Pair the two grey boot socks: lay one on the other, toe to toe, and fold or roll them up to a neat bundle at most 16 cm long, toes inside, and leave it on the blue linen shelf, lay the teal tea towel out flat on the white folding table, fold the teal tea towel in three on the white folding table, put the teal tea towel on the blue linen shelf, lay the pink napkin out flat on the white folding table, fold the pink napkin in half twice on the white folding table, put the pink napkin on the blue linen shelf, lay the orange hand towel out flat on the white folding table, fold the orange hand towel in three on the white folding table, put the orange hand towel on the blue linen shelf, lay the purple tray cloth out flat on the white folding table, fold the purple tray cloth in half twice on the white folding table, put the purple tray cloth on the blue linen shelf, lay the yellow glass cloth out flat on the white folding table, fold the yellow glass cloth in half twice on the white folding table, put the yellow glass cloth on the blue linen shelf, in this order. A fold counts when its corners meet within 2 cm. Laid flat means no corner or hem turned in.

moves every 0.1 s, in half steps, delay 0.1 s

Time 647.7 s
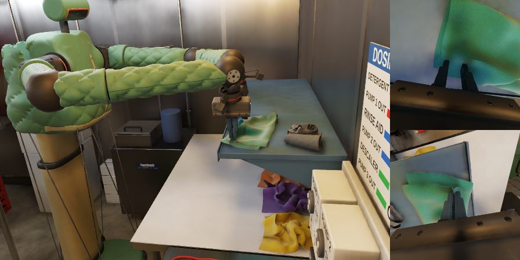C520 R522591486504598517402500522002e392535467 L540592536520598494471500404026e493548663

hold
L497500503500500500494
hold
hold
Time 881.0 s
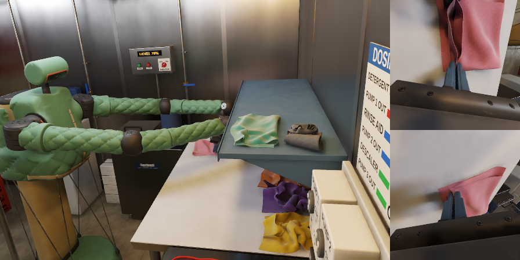C520 R514679658467585542406467494002e415625583 L517678689461590479411470534002e436639776

hold
hold
hold
R493498499 L498494499
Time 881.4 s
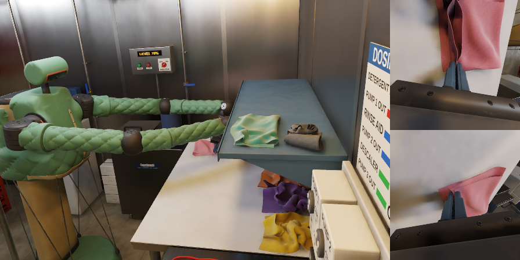C520 R514679658467585542406467493002e415625584 L517678689462590478411470534002e436639776

R489496501 L496494499
R487494502 L493494499
R487494502500500500515 L494492500500500500515
R492496501500500497506 L498492499500500500506
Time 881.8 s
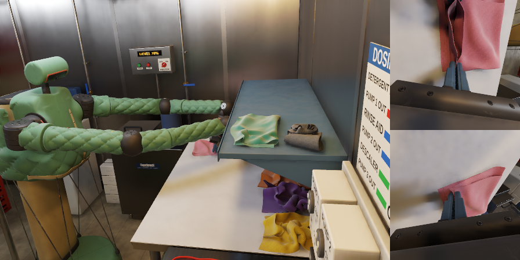C520 R513679659467585542406467493002e415625582 L517677689462590478411470534002e436639776

R498498499500502497517 L501496498500498497517
R506500500500502494500 L504498495500498494500
R508500499499504492520 L507498495498498493515
R507498498499504492500 L508498497497498492500
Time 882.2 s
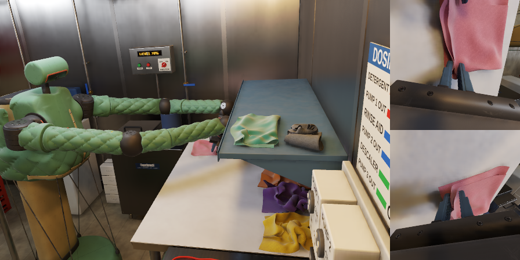C520 R514679659470586542405470495026e414625581 L518677688464591478410472533023e435639776

R508498497499504492500 L508498497498496490500
R508496499499504492500 L508496494498496490500e505498488
R510494498499504489500 L508496494498498490500
R511492496499504489500 L510494495496496489500
